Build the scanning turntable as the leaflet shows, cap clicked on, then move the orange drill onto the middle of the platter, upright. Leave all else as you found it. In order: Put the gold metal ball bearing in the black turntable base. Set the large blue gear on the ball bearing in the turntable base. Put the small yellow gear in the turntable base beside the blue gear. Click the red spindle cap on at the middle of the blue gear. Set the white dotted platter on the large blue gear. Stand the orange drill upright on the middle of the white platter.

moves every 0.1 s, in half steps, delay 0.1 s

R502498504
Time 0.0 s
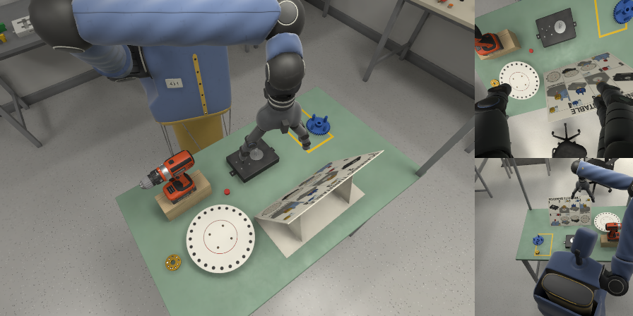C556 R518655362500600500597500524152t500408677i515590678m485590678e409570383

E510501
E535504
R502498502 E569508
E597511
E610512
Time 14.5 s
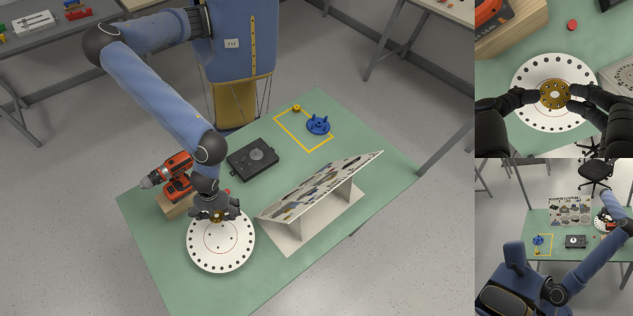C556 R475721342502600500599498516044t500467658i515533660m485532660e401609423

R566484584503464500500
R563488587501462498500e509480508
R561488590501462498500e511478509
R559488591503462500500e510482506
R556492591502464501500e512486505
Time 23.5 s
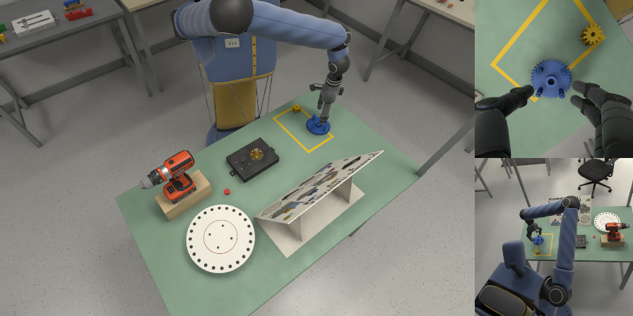C556 R586729462500600500523500597069t500451677i515543678m485542678e489597437

Rt500510499i500494499m500495499
Rt500501500i500504500m500504500
Rm500504500
hold
R499498502
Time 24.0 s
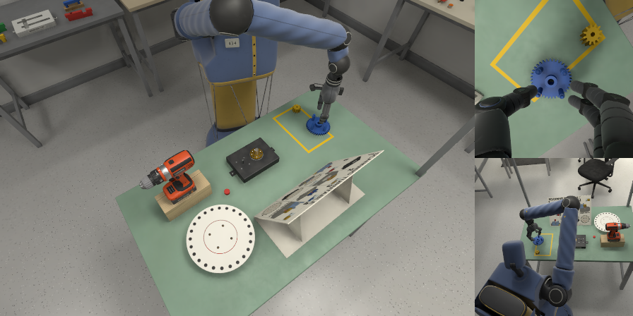C556 R586729462500600500523500597062t500457676i515541678m485541678e489597437

hold
R499500502
hold
hold
R499514502
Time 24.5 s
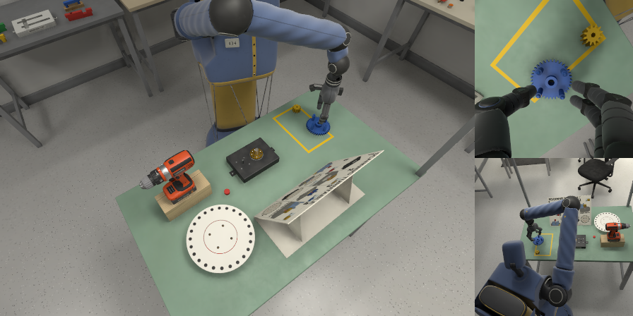C556 R586729462500600500523500597064t500456676i515542678m485542678e489598436

R497532503
R497536503
R497528503
R500524503
R502526504
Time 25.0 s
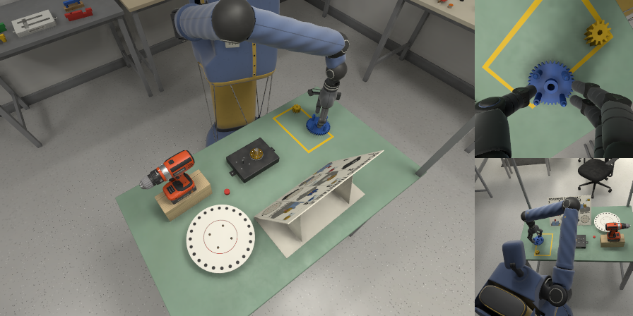C556 R585738462500600500523500597064t500456676i515542678m485542678e491603434

R502526504e511516496
R502522501
R500512500
R499504502
hold
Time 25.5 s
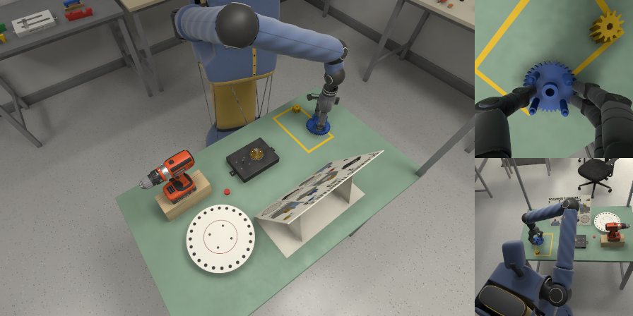C556 R585743462500600500523500597064t500456676i515542678m485542678e493606433

hold
hold
Rt500505500i500495500m500495500
hold
Rt500505500
Rt500505500i500495500m500495500
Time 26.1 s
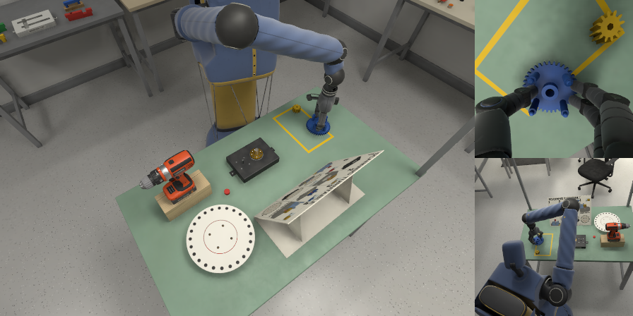C556 R585743462500600500523500597054t500461677i515537678m485538678e492606433

Rt500505500i500495500m500495500
Rt500505500
Rt500505500i500496500m500495500
Rt500505500i500496500m500495500
Rt500501500i500496500
Rt500499500i500501500m500495500
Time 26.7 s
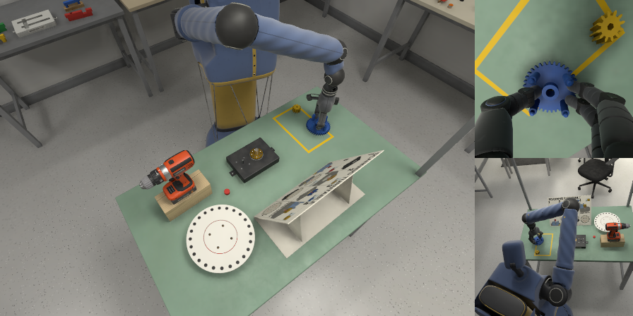C556 R585743462500600500523500597043t500466677i515532678m485531678e492606433

Rt500505498i500497499m500497499
Rt500516496i500490498m500491498
Rt500525491i500483495m500485495
Rt500526491i500481495m500483495
R500494503i500480494m500481494
R500484503
R499472502
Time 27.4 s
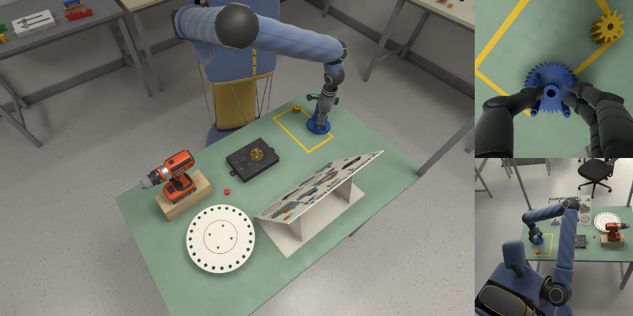C556 R585742462500600500523500597037t500471676i515531678m485529677e492605433

R499462502
R500460503
R502464504
R502476504
R502488501
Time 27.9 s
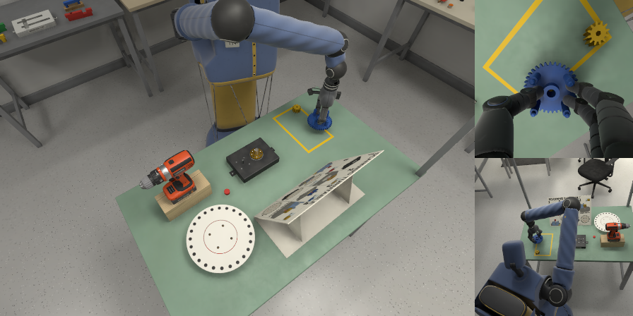C556 R585733462500600500523500597037t500471676i515531678m485528677e489600435

hold
hold
hold
R484480494e480484502
R467462483
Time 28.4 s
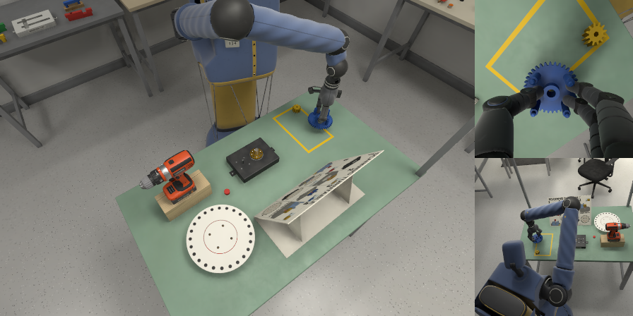C556 R584732462500600500523500597036t500471676i515531678m485528677e488599435

R445454469500496500500
R430458459500492500500
R420462452500490500500e412472487
R418466452500490503500e411472491
R418468452500490503500e411476494
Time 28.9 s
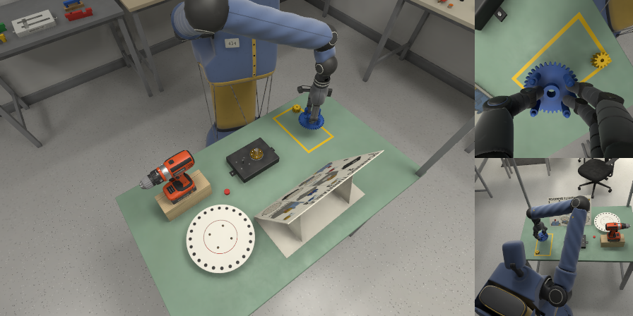C556 R565721450500600500516500599036t500471676i515531678m485528677e465590433

R419470453502490501500e411480494
R418472452499490502500e410482495
R415474449499490502500e411484501
R415476449500490503500e411486504
R416478448500490503500e414490503
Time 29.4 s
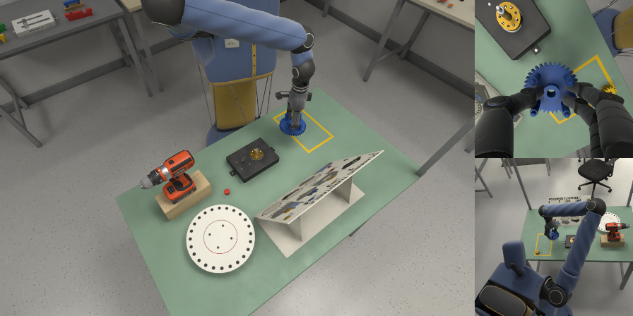C556 R543715437500600500507500600036t500471676i515531678m485528677e439585432

R416484448499490502500e417494503
R416490448499490502500e418498504
R419494450500490503500e422500506
R424500454500492503500e431506505
R437510463499494502500e448510500
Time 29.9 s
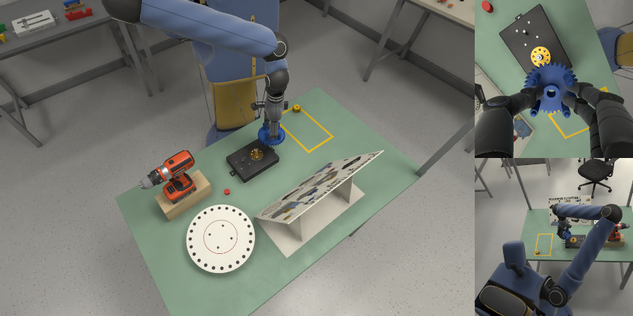C556 R520712422499600501497499600036t500471676i515531678m485528677e417584434

R454516474499494502500e461514496
R469520484e477514494
R481520492
R493516496
R497512500
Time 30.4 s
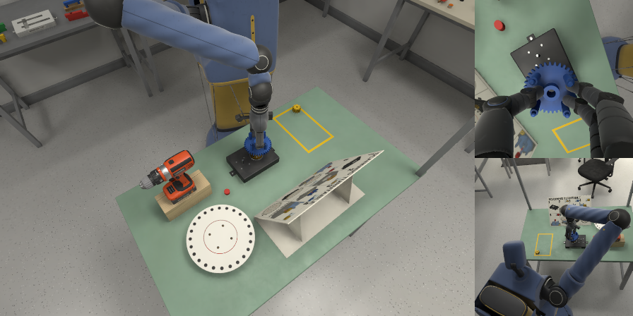C556 R509718416499600501494499600036t500471676i515531678m485528677e411588433

R500508503
R500506503
R500504503
hold
R502496501
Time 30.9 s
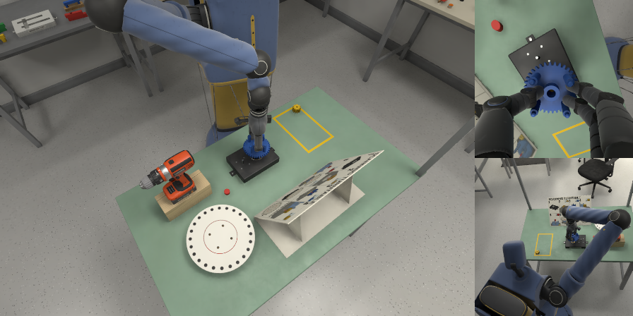C556 R509721416499600500494500600036t500471676i515531678m485528677e411589432

R502496501t500523492i500479493m500484495
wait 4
R503496503
hold
hold
hold
R502508501
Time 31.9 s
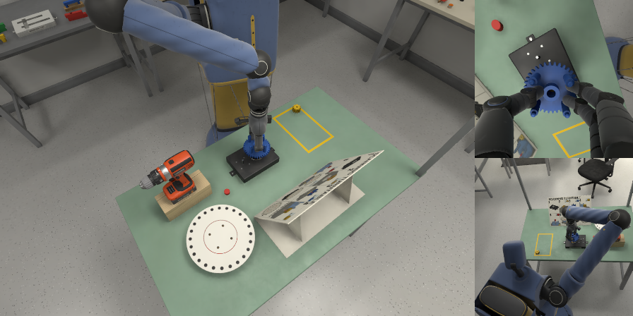C556 R509721416499600500494500600036t500471676i515531677m485528677e411589432

R503516503
R503516503
R502512504
R502510504
R502512504
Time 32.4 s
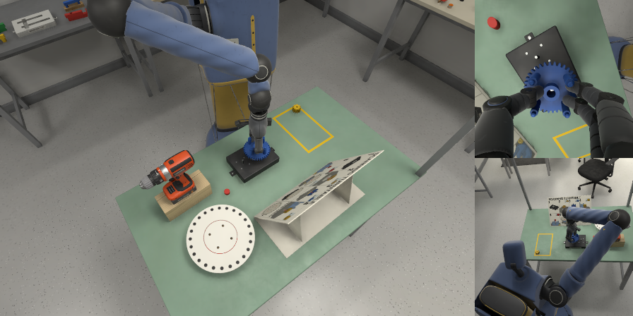C556 R509725416499600500494500600036t500471676i515530677m485527677e412592430

R502516504e498510493
R502520504e502514491
R502516504e499514492
R503512503e496512492
R503506503e498510493
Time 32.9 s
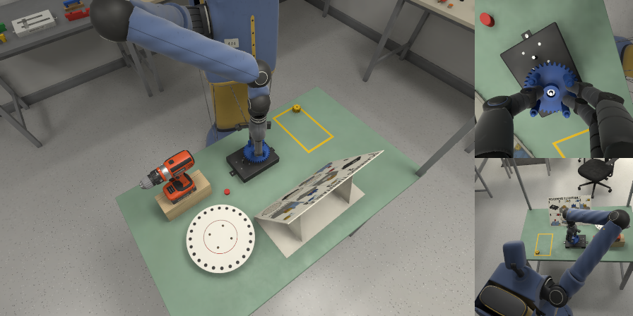C556 R509730416499600500494500600036t500471676i515530677m485527677e413594428

R503502503e497506495
Re497504497
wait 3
R503500503t500512497i500489498m500492498
Rt500499500i500499500m500499500
Rt500498500i500501500m500501500
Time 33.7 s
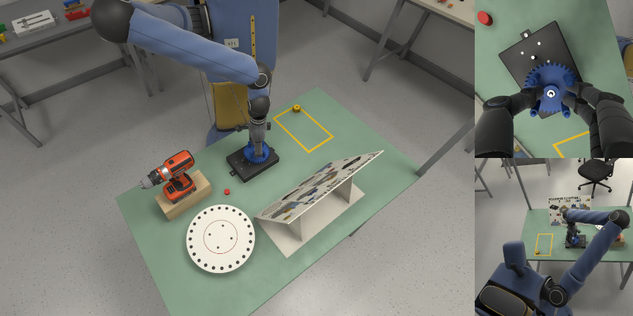C556 R509730416499600500494500600038t500469676i515531678m485528677e413594428

Rt500497500i500503500m500503500
Rt500497500i500504500m500504500
Rt500491500i500509500m500510500
Rt500485500i500514500m500517500
R502500504500502500500t500484501i500515501m500518501
Rt500487501i500514501m500511501
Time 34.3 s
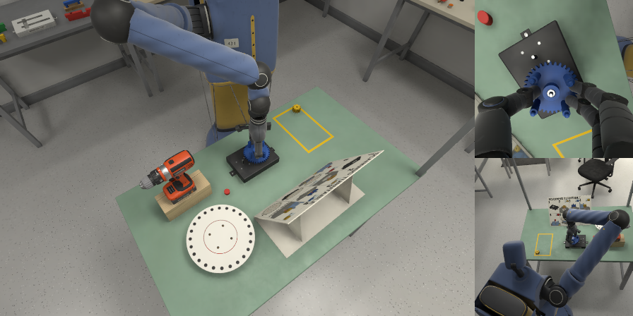C556 R509731416499600500494500600059t500459676i515541677m485539677e413594428

Rt500491501m500507501
R502494501t500498500i500502500m500502500
R502482501t500508499i500493499m500496500
R502466501t500519497i500484498m500487498
R500452503t500527495i500478497m500479497e489476517
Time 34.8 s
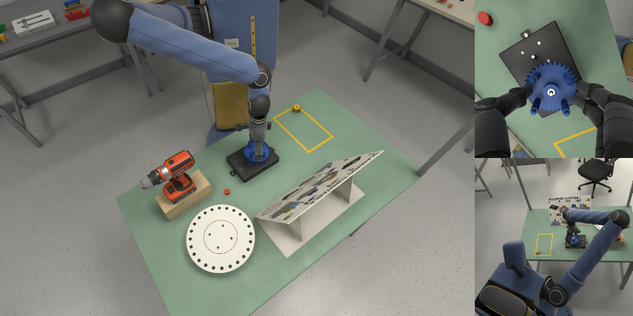C556 R509728416499600500495500600070t500454676i515547678m485545678e412593429

R500450503t500500501i500499501m500499501e487474518
R500454503t500489503m500508502e489478517
R502468501t500484503m500512502
R502484501
R503496503i500502500
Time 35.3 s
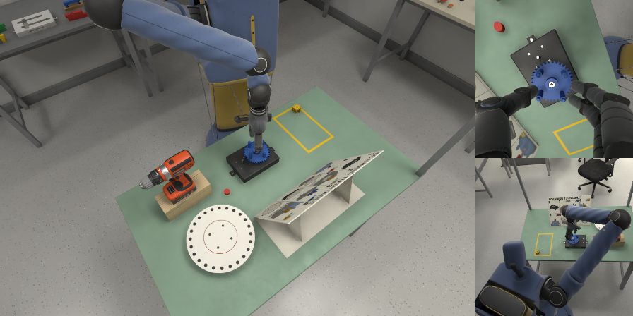C556 R509718416499600500495500600064t500456677i515542678m485542678e410587433

hold
hold
R516488524500498500500
R536480548t500503500i500497500m500497500
R555486572500494500500t500505499i500496499m500496499e543486502
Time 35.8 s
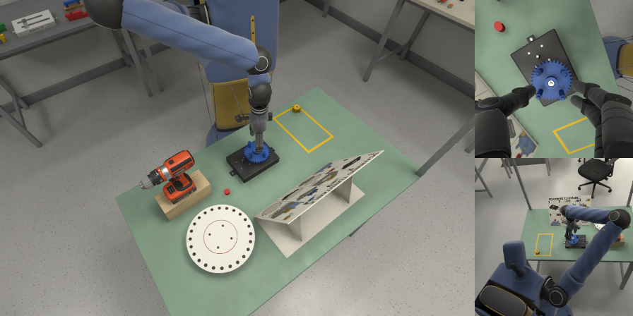C556 R513716421499600500494500600066t500455677i515543678m485543678e413586434

R564496585500488500500t500503500i500497500m500497500e558488499
R569500589500486500500t500506499i500495499m500495499e565492497
R569502589500486500500t500500501i500500501m500500501e569496495
R566504589501486498500i500501500e569496498
R565504591501486498500
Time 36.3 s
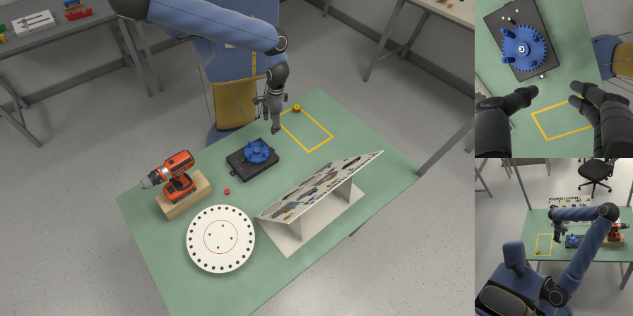C556 R529716442499600499483500599057t500460676i515539678m485539678e433582434

R565506594501486498500t500499500i500501500
R568510593501486498500
R568514590501486498500e587504508
R564518585501486498500e586504512
R562524585501486498500
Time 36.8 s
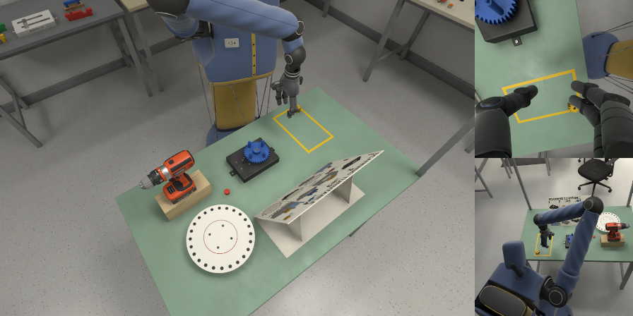C556 R547719466499600499470500595060t500458677i515541678m485541679e458581437

R560530584501486498500
R556542576500486500500
R550552565500488500500
R534550544501494498500e560532500
R515540520
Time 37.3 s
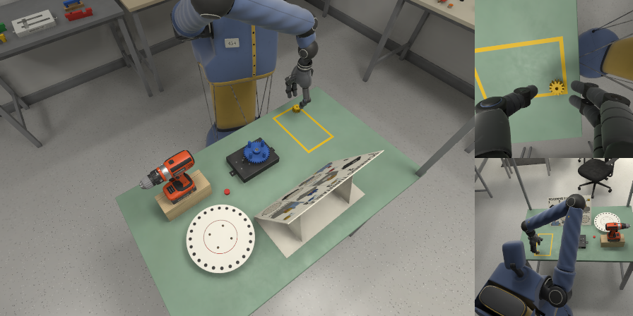C556 R562732487499600499459500591060t500458677i515541678m485541679e482589440

R503520505
R502506501
R499500502
hold
hold
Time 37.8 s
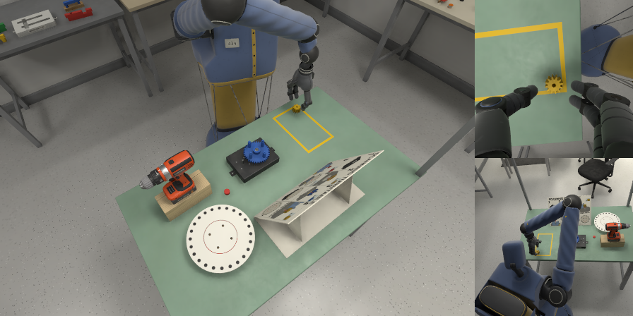C556 R563735487500600500459500591060t500458677i515541678m485541679e484591439

hold
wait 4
R498512499
R498524496
R500526497
R503522500
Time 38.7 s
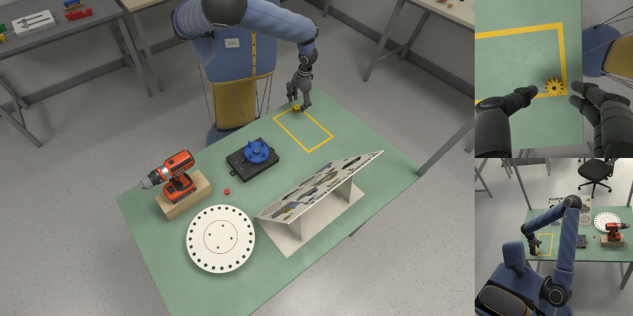C556 R562739486500600500459500591060t500458677i515541678m485541679e485594437

R503522503
R502520504
R500512503
hold
R502498501
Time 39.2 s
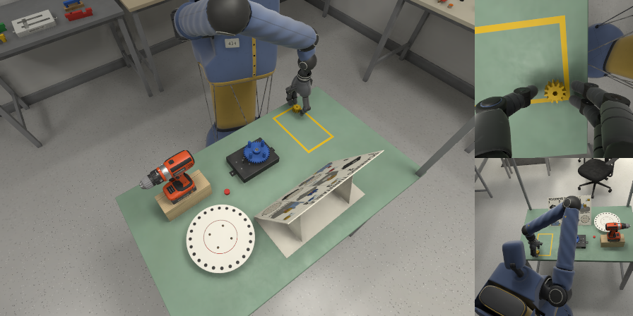C556 R562744486500600500459500591060t500458677i515541678m485541679e487597436

hold
hold
Rt500504500i500496500m500495500
Rt500505500i500495500m500494500
Rt500505500i500495500
Rt500505500i500495500m500494500
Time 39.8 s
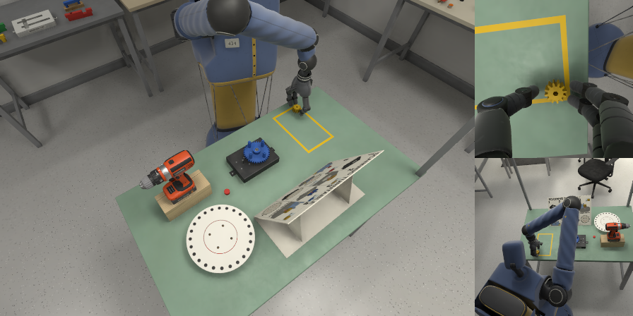C556 R563744486500600500459500591051t500463677i515536678m485536679e487597436

Rt500505500i500495500m500494500
Rt500505500i500495500m500494500
Rt500505500i500495500m500494500
Rt500505500i500495500m500494500
Rt500505500i500495500m500494500
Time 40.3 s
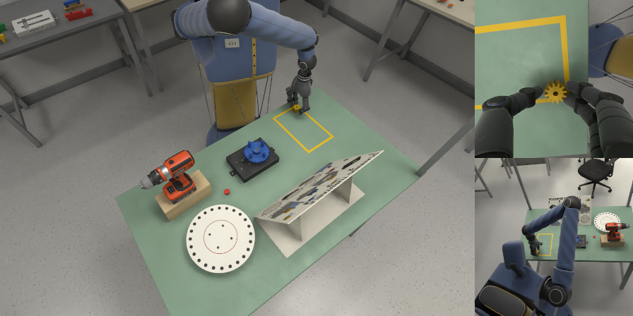C556 R563744486500600500459500591037t500469677i515530678m485528679e487597436

Rt500505500i500495500m500494500
Rt500501500i500495500m500498499
Ri500495500
Rt500510497i500494498m500491497
Rt500520493i500488496m500484495
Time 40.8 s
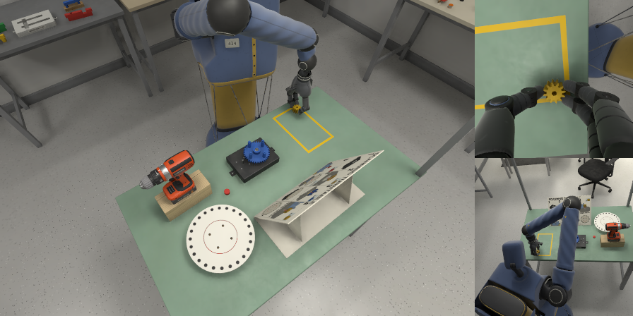C556 R563744486500600500459500591031t500472677i515525678m485525678e487597436

R500498503t500528489i500482493m500479493
R500490503
R500480503m500479493
R500466503t500525490e485476508
R500458503e483470511
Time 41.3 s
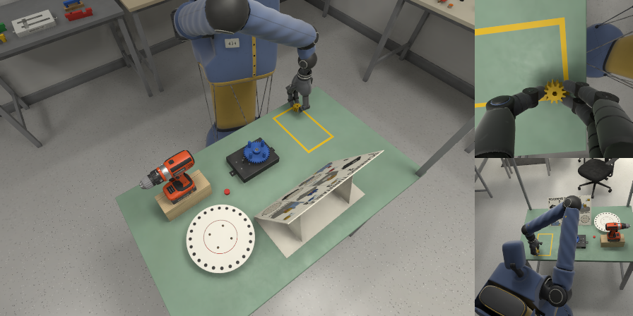C556 R562738486500600500459500591028t500474676i515525678m485524678e485594437

R500462503
R502472501
R502484501
hold
hold
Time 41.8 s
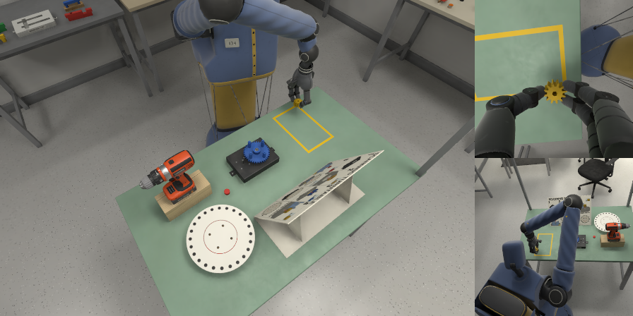C556 R562733486500600500459500591028t500474676i515525678m485524678e483590439

hold
R485478496
R466458487500498500500
R443446478500494500500
R425444471500492500500e399460496
R419444463500490500500e388460500
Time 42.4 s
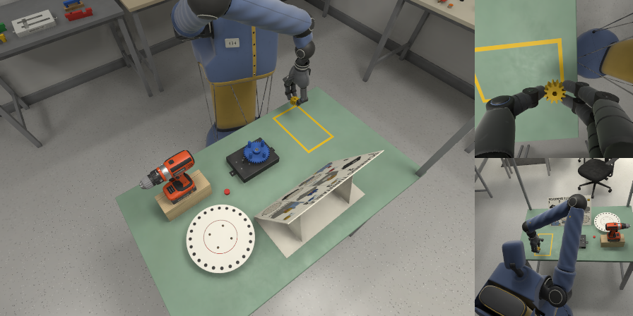C556 R551723481500600500456500590028t500474676i515525678m485524678e466582438

R420450459500488503500e388470500
R423454451500488503500e388478500
R428456445500490503500e388482503
R428458440500490503500e390484507
R430462437500490503500e396490509
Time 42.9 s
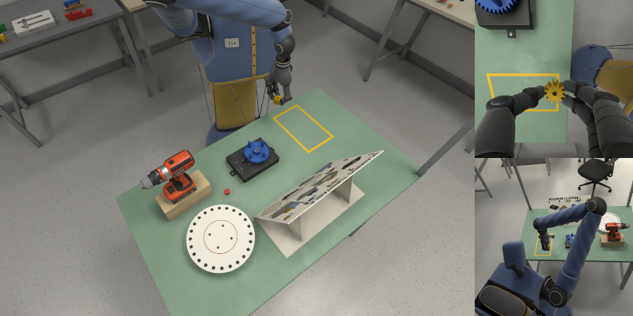C556 R529711467500600500446500584028t500474676i515525678m485524678e434576439

R431464429499490502500e397494511
R431470427499490502500e402500512
R436476421500488503500e414504512
R441482414500488503500e426508511
R447488414499490502500e437510507
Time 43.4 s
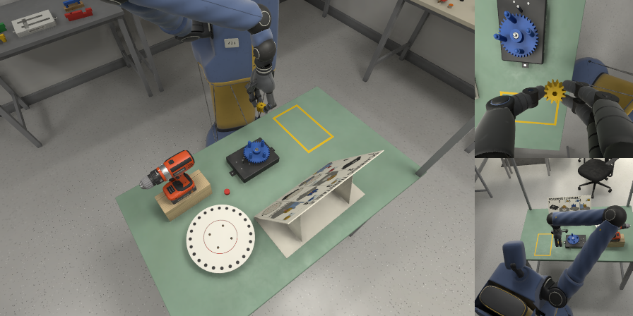C556 R512704448500600501438499579028t500474676i515525678m485524678e408576443

R450494414499490502500e448512503
R454502409497490503500
R461514410497490503500
R468530411499490502500
R474544413497490500500e494532476
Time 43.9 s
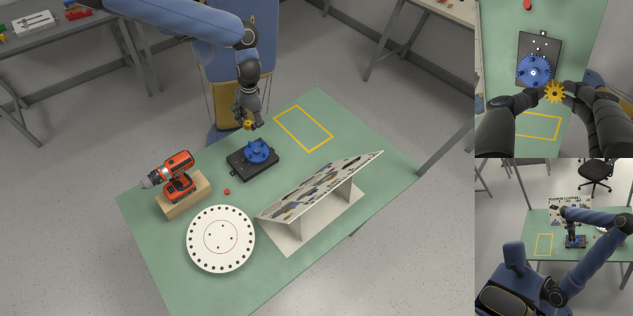C556 R499705423499600502431498572028t500474676i515525678m485524678e397582441

R483554426497490500500e506530474
R492556444497492500500
R498552462496494502500
R501542477497496500500
R502528491497498500500
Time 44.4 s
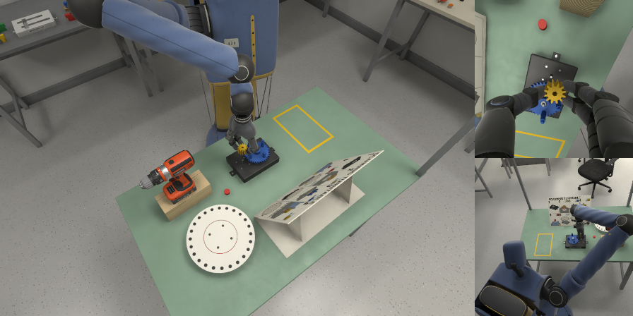C556 R495720406499600501426498567028t500474676i515525678m485524678e400590434

R501516498
R502510501
R502510501
R502510501
R502510501e493526486
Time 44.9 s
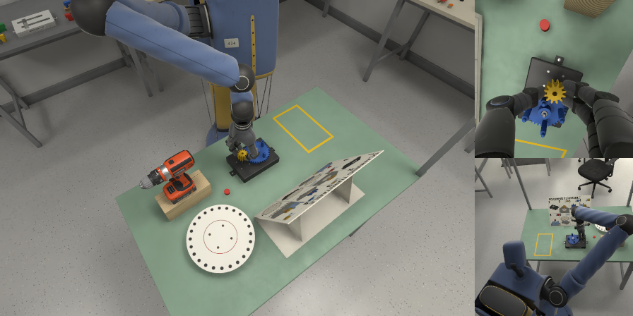C556 R495725405499600501425499567028t500474676i515525678m485524678e400592432

R502508501e489534483
R500508500e490532484
R500504500e493520489
R502500501
hold
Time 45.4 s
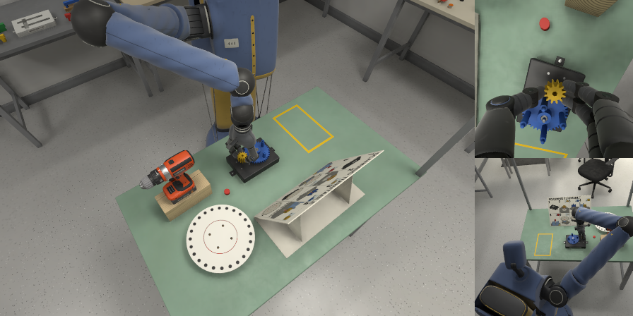C556 R495727404499600500425499566028t500474676i515525678m485524678e398597430

hold
hold
R502504501500496500500
R502508501500492500500
R502510501i500481493
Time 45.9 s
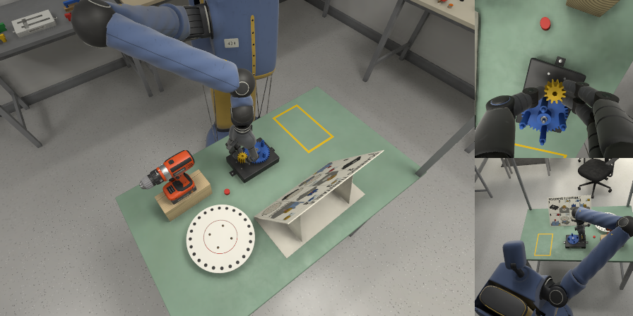C556 R495729404499600501423499564028t500474676i515525678m485524678e399598429

R502506501500498500500
R503506503
R503508503
R502514501
R502518501
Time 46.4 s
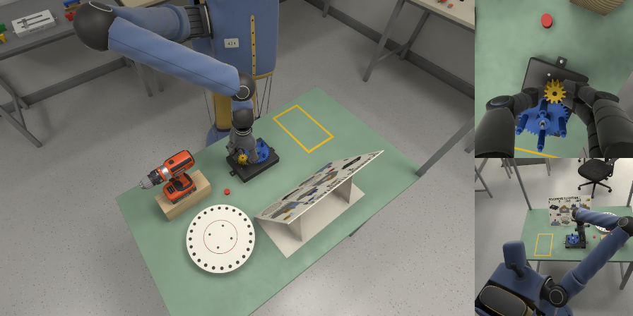C556 R495732404499600501423499564028t500474676i515524678m485524678e399600428

R502516504
R503512503
R502506501
hold
R500502503
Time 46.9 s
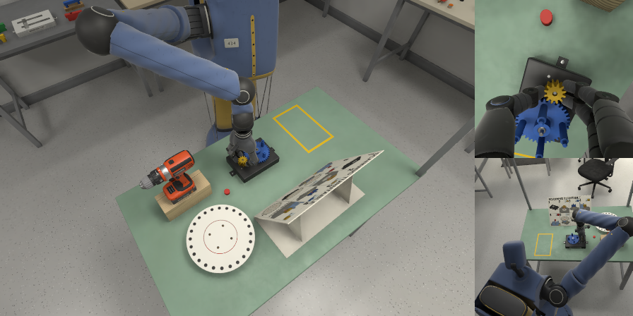C556 R495735404499600501423499564030t500473676i515525678m485525678e400602427

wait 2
Rt500513496i500490497m500489497
Rt500499500i500499500m500499500
Rt500498500i500501500m500501500
Rt500498500i500503500m500503500
Rt500497500i500504500m500504500
Rt500495500i500506500m500507500
Rt500494500
Rt500497500m500504500
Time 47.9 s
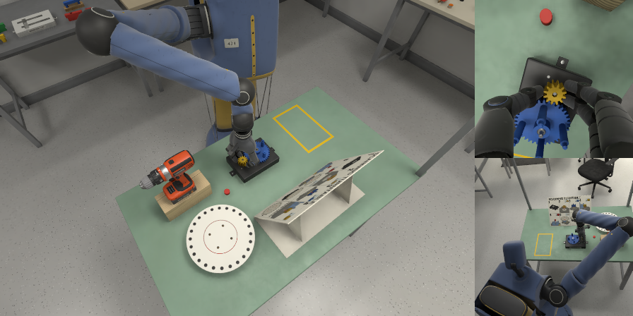C556 R495736404499600501423499564042t500467676i515531678m485531678e400602426

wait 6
R503496503
hold
hold
hold
E491500
